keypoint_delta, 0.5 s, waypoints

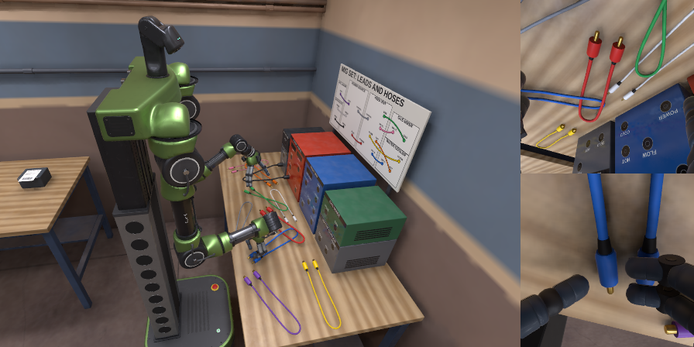R 12 1036 861, -10 99 -12, 67 -2 -74, 27, tips 0 -22 129, 12 21 130, -12 21 130. L 29 859 1212, 27 93 -26, 68 0 73, 126, tips 0 75 146, 12 -74 147, -12 -74 147. Base. Camera 1061, 2 56 83, 100 -4 0

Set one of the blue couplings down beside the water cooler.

R499519500503500497497500503t500500500i500500500m500500500 L500500500t500500500i500500500m500500500 B500500500
